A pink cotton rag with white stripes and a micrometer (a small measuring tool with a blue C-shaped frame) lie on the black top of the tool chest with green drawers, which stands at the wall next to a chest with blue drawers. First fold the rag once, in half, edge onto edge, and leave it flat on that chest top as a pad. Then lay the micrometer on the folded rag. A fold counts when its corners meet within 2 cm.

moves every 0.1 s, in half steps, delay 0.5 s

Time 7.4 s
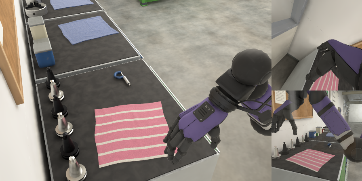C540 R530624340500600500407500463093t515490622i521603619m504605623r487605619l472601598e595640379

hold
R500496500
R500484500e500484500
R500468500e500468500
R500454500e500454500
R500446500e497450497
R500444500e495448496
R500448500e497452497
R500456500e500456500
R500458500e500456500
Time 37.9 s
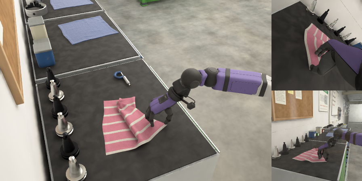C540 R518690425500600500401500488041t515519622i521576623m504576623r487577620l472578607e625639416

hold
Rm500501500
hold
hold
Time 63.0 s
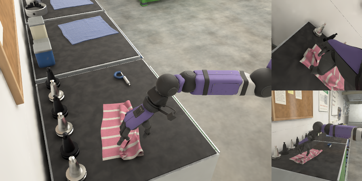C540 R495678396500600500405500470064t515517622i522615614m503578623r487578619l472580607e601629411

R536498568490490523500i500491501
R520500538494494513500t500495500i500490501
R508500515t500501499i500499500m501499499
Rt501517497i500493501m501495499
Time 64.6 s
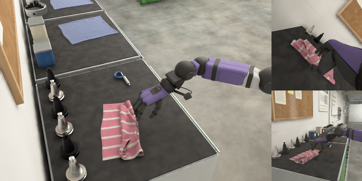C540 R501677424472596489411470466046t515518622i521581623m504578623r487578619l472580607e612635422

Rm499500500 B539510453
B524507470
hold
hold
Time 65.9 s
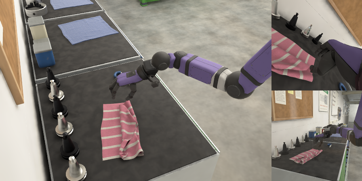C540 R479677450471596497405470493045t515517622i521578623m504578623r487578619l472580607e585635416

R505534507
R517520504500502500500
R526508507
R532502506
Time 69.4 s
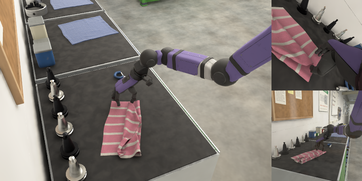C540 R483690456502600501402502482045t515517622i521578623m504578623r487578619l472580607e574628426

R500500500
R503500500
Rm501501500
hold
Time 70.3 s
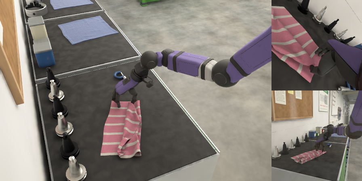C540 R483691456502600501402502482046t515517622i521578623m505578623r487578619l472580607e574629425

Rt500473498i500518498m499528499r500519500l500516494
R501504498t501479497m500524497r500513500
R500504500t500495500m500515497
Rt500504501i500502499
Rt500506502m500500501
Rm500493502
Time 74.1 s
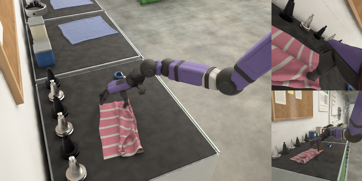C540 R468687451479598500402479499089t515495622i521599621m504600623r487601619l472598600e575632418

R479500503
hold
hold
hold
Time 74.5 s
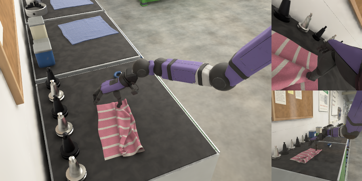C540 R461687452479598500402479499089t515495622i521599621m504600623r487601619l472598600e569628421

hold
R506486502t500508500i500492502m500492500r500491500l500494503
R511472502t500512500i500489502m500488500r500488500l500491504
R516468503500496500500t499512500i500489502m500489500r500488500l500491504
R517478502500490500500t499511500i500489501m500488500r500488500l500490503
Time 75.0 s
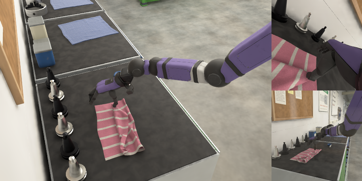C540 R458687452479598500402479499089t515495622i521599621m504600623r487601619l472598600e566626422

R519490506503486500500t500509500i500486500m500488500r500488500l500489503
R520498504504484498500i500488500m500488500r500488500l500491502
R521502503503484497500t500505500i500490500m500488500r500488500l500493502
R521502503503482497500t500505500i500488500m500487500r500488500l501491501
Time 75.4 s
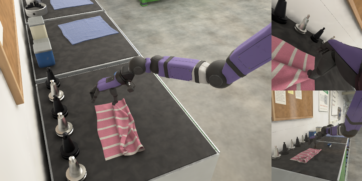C540 R460683452478598500402478498068t515505622i521589623m504589623r487589619l472590604e568627421

R521502503503482497500t500507500i500488500m500487500r500488500l501489501
R520502504503482497500t500508500i500493500m500494500r500494500l500492500
R519502503503482497500t500509500i500496500m500496500r500496500l500495500
R519502503503482500500t500512500l500497500
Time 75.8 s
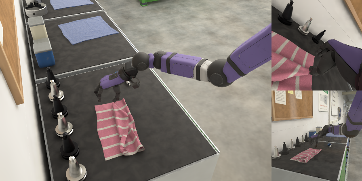C540 R464682453479598500403479488044t515515622i521574623m504575623r487574620l472578607e569627424

R521504503503482500500t500505498i500496499m500497499l500496500
R521504503503482497500t502518493i499489497m501494497
R520502504503482497500t500502499i499500500m500499499
R520502501503482497500t501512497i500496499m500497499
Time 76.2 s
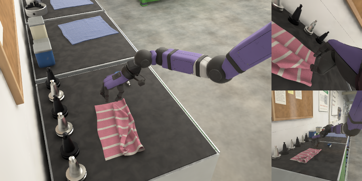C540 R468682454481598499405482475025t515523622i521563623m504564623r487564620l472568608e569625428

R521504503503482497500t502518493i500492498m500495499
R519502503503482497500t503524489i500487496m500493498
R519502503504482498500t498490505i500507502m500505502
R520502501504484498500
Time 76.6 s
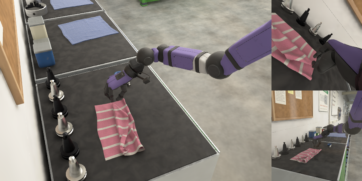C540 R472683454482598499409483463004t516538619i520556621m504559621r487563620l472564608e569623431

R514502502501490498500
hold
hold
hold
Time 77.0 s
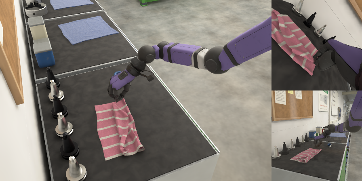C540 R476684455484599500414486451000t516546617i521556621m504555621r487563620l472564608e568621435

R502512501
R503524503501500498500
R505530504
R502524501
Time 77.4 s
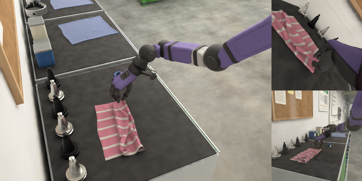C540 R478684455484599500416486448012t515534622i521561623m504562623r487563620l472564608e568620436

R502514501
hold
hold
hold
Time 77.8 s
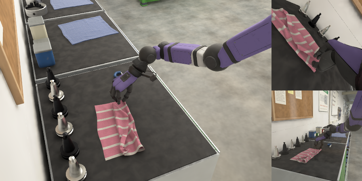C540 R479688456485599500416487447013t515534622i521561623m504562623r487563620l472564608e568620436

R500502500
R499504502
R499508502
R499510502
R500512500
R501500498
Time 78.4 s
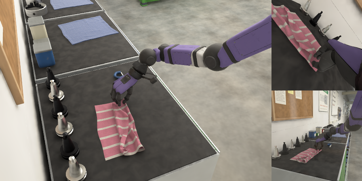C540 R479690456485599500416487448013t515534622i521561623m504562623r487563620l472564608e568620436

hold
Rt501497501
Rt501498500
hold
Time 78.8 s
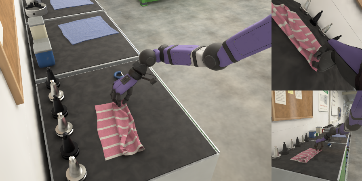C540 R478691456485599500416487448011t515535622i521561623m504562623r487563620l472564608e567619437

hold
Rt500494500i500504500m500504500r500504500l500504500
R500502500t500484500i500512501m500512500r500510500l501510500
R500504500t500473499i500519500m500515500r500516500l498519498
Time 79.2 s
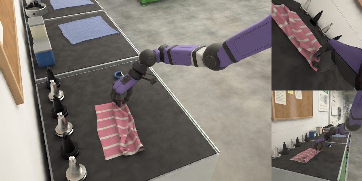C540 R479691456485599500416487448012t515534622i521561623m504562623r487563620l472564608e567619437

Rt501464497i500524499m500520500r500522500l499521497
R503506500t502459495i501525497m500526500r500524501l500519495
Rt502457492i501523496m500527500r500524500l501516494
R504508498t504467491
R503504497t504482493i500507498l500508496
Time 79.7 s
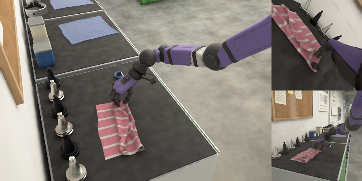C540 R478690456485599500416487447034t515523621i521573624m504573623r487572620l472574608e567619437

Rt503496498r500504499l500505497
R500500500t501509506
R500504500500500500500t499518509
R500506500501500498500t498520508
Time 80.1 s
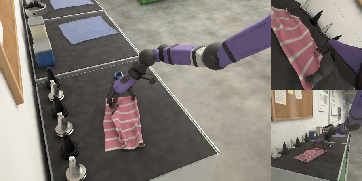C540 R479691456486599501416488447093t517473615i522602620m504603624r487601620l472596601e567619437

R500508497t495521506
R501506496498500499500t495519504
Rt497518503
R504504495499500502500t499514502
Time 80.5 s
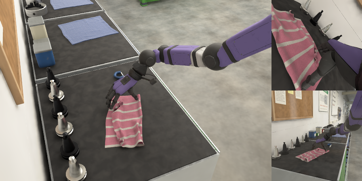C540 R479691456485599501416488448093t520474616i521603619m504605623r487605619l472601599e567619437

R504504495499500502500
R501506496499500502500t502505501
R500504497t503502501
R501504496500500500500t503500501
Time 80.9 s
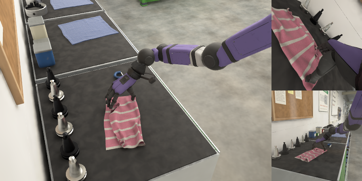C540 R478690456488599502415491448093t513491621i521604619m504605623r487605619l472601598e566619436

Rt503499501
Rt504497501
R501504498498500499500t504497501
Rt504496500
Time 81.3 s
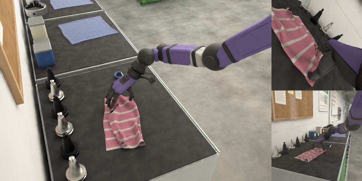C540 R478690456489599502415491448092t513497622i521604619m504605623r487605619l472601598e566619436

R501506498t504497500
R503506497500500500500t503497500
R503504497501500498500t503498500
Rt502498499
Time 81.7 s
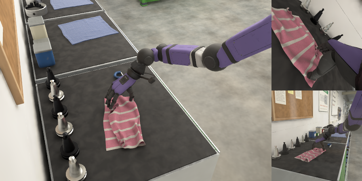C540 R478690456489599503415493447093t514494623i521604619m504605623r487605619l472601598e566619436

R501504498
R500504500500502500500
Rt501500500
hold
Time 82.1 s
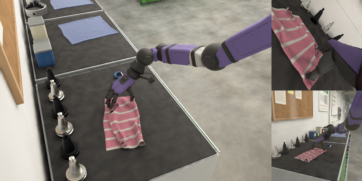C540 R478690456491599504415494447093t516490623i521604619m504605623r487605619l472601598e566619436

Rt500501500
hold
R503492500t499510500i500493502m500492499r500491500l500494503
R501476498t499514500i500489503m500488499r500488500l500492504
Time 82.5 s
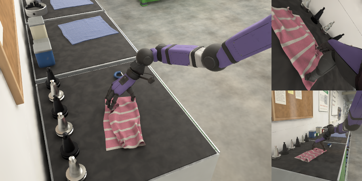C540 R478691456491600504415495448093t516489622i521604619m504605623r487605619l472601598e566619435

R500466500499506502500t499513500m500489500r500489500l500493504
R500468494499518502500t499512500i500492502m500488500r500489500l500494503
R502480489499530502500t500511500i500489501m500487500r500489500l500493503
R503490484500536503500t500509500i500483501m500488500r500489500l500491503
R502496489500538503500t500507500m500488500r500489500l500490503
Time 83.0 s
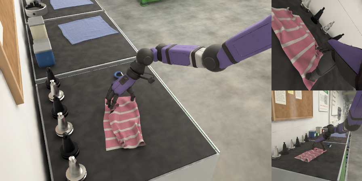C540 R479689456491600504415495448085t516498622i521597621m504598623r487597620l472596601e566620435

R502498489500538503500t500505500i500489500m500488500r500489500l500490502
R500498487500538503500t500505500i500488500m500488500r500488500l501490502
R502496486502538504500t500505500i500487499m500488500r500487500l501490501
R502498486502540504500t500507500i500493500m500495500r500493500l500489501
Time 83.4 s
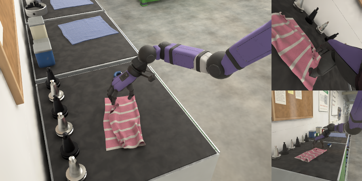C540 R479684454491599505407493464056t515512622i521583623m504583623r487584620l472587605e572627428

R502498486502540504500t500508500i500495500m500495500r500493500l500493500
R502498486500538503500t500511500m500496500l500496500
R503496487502538501500i500499500m500499500l500496500
R502496489502538501500t501516495i499490498m500494498
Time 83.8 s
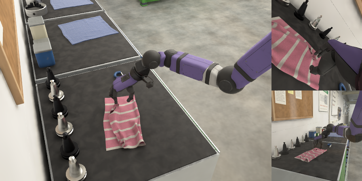C540 R479683452491599507401491490034t515518622i521567623m504567623r487569620l473575608e580634417

R502496486502540504500t500503500i500499500m500499500
R500498487502540504500t500507498i500496499m500497499
R502498486502538501500t499497502i500504501m500502501
R501498490502530501500
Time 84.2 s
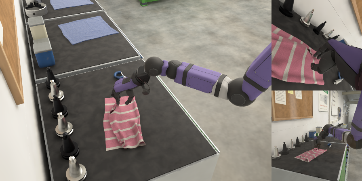C540 R480682449491599510402489517018t515529622i521562623m504562623r487562620l472567608e586638407

R501498493503516500500
hold
R499500502i500501500
R499500502500500500500
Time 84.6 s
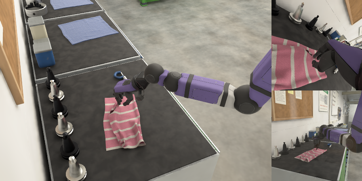C540 R480682447492599512410487542007t515536620i521558622m504560622r487562620l472564608e587639401

hold
hold
R495502515497486497500t500496500i500504500m500504500r500504500l500504500
R492504528497472495500t500488500i500513500m500513500r501509499l500512500
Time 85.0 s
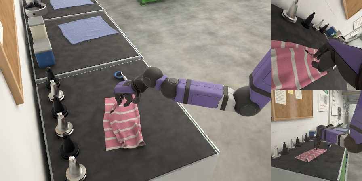C540 R481682446492599513414487549013t515534622i521561623m504561623r487562620l472564608e586639399

R492504540495464493500t500480500i500519500m500518500r501515500l500517499
R493504533494462492500t500481500i500519500m500517500r500519500
R493504536492462493500m500512500l500510498
R493502536492462493500r500508500l500507498
R493504536492464493500
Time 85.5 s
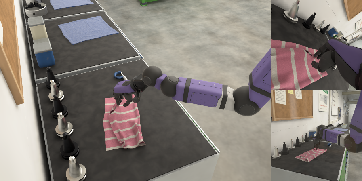C540 R480682449493599512410489541022t515529622i521566623m504567623r487566620l472569608e585638402

R493504536494464492500
R494504534494464492500
R494504534492464493500
R495510527494472495500
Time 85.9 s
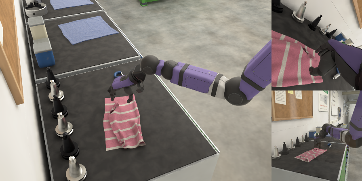C540 R478683455496600507402495517059t515511622i521585623m504584623r487584620l472585606e580635412

R496518517495482496500
R499528504497490497500
R500528503
R502518501
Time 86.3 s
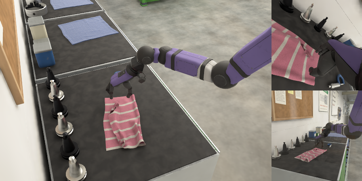C540 R477684462500600502400500492060t515510622i521585623m504585623r488585620l472587605e571626427

hold
hold
hold
hold
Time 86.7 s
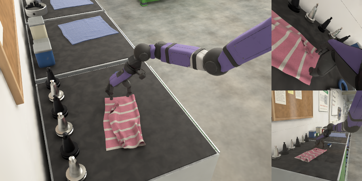C540 R476689464502600500401502483060t515510622i521585623m504585623r488585620l472587605e567621432

R501504498
R504506498
R504510498
R503510500
R500510500
R500510500
